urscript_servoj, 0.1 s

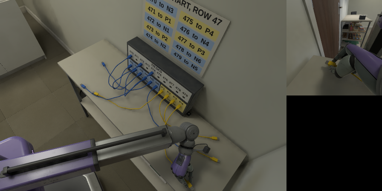R joints 14 86 263 -49 -107 164, 685 -339 42, 11 -63 -77, -98 -18 0, 0, tips 16 37 121, 16 63 122, 7 32 73, -8 28 67, -17 31 57. Torso joints 542. Base. Camera 419 -312 873, 33 46 -82, 85 -52 5
servoj([0.2461, 1.4952, 0.263, -0.8488, -1.8653, 2.8570])
rq_move(255)
set_thumb([0.016, 0.037, 0.121])
set_index([0.016, 0.063, 0.122])
set_middle([0.007, 0.032, 0.073])
set_ring([-0.008, 0.028, 0.067])
set_little([-0.017, 0.031, 0.057])
set_torso([0.542])
set_base([0.000, 0.000, 0.0000])

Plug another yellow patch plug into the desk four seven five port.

servoj([0.1614, 1.5098, 0.230, -0.8760, -1.8008, 2.7784])
rq_move(254)
set_thumb([0.016, 0.044, 0.119])
set_index([0.017, 0.054, 0.120])
set_middle([0.007, 0.032, 0.071])
set_ring([-0.008, 0.028, 0.064])
set_little([-0.016, 0.031, 0.058])
